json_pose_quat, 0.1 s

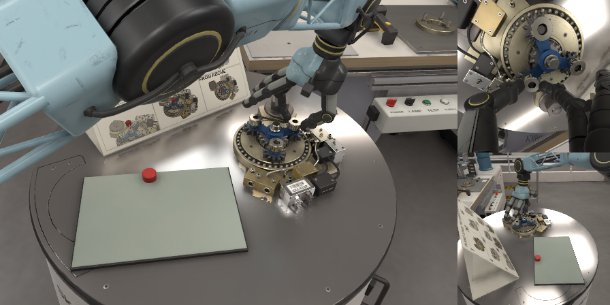R 747 569 75, -14 9 -99, -85 51 17, 23, tips 0 -27 175, 30 110 169, 0 19 176, -30 110 168. Base. Camera 508 -99 584, 10 73 -67, 99 -8 7
{"arm": {"position": [0.747, 0.569, 0.075], "rotation": [0.037, 0.490, -0.868, -0.075], "gripper": 0.023, "thumb": [0.000, -0.027, 0.175], "index": [0.030, 0.110, 0.169], "middle": [0.000, 0.019, 0.176], "ring": [-0.030, 0.110, 0.168]}, "base": [0.000, 0.000, 0.000]}

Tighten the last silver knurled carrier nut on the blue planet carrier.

{"arm": {"position": [0.746, 0.569, 0.076], "rotation": [0.023, 0.311, -0.946, -0.085], "gripper": 0.008, "thumb": [0.000, -0.006, 0.167], "index": [0.030, 0.106, 0.172], "middle": [0.000, -0.008, 0.164], "ring": [-0.030, 0.102, 0.173]}}
